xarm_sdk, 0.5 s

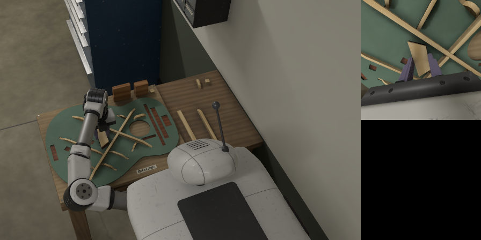R 654 166 28, 0 0 -100, 0 -100 0, 34. Base. Camera -342 364 1404, 54 -30 -78, -40 -91 7
arm.set_servo_cartesian([653.9, 166.4, 28.0, -180.0, 0.0, -0.2])
arm.set_gripper_position(260)
base.move(0.0, 0.0, 0.0)

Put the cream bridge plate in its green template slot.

arm.set_servo_cartesian([653.7, 166.2, 22.4, -180.0, 0.0, -0.3])
arm.set_gripper_position(9)
